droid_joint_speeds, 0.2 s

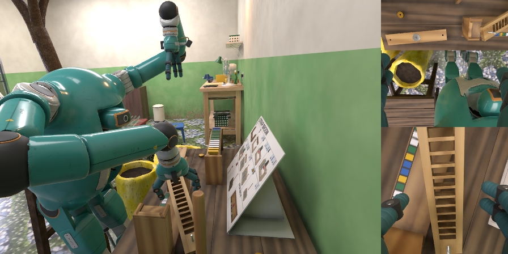R joints 70 71 -62 118 93 -62 34, 407 -140 124, -2 42 -91, 91 39 17, 89, tips 0 -54 146, 12 53 146, -12 53 147. L joints 115 69 -46 114 -53 115 -5, 331 170 460, 0 0 -100, 0 -100 0, 126, tips 0 75 145, 12 -74 147, -12 -74 147. Torso joints 454. Base. Camera 589 -726 504, -21 94 -28, 98 20 -6

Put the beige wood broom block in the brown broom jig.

[-0.06, -0.08, -0.05, -0.05, -0.11, 0.05, 0.00, 0.29, 0.000, 0.000, 0.000, 0.000, 0.000, 0.000, 0.000, 0.000, 0.000, 0.01, -0.01, 0.00, 0.00, 0.00, 0.00, 0.01, 0.00, 0.000, 0.000, 0.000, 0.000, 0.000, 0.000, 0.000, 0.000, 0.000, 0.000, 0.000, 0.000, 0.00]
